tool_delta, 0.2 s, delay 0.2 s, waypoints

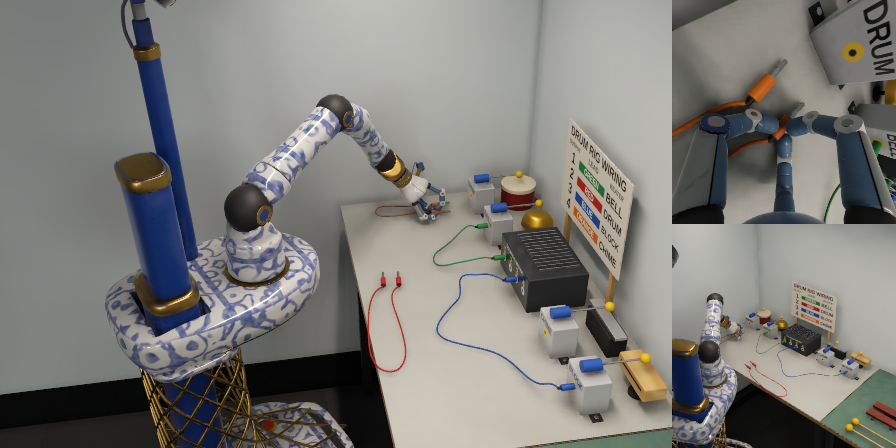R 230 1177 1933, 64 77 3, 43 -32 -85, 11, tips 0 -15 133, 9 6 130, -13 8 133. Base. Camera 1188, -3 53 85, 100 6 0

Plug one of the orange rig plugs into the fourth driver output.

R513507472500500499497t500502499i500500500m502495497 B500500500
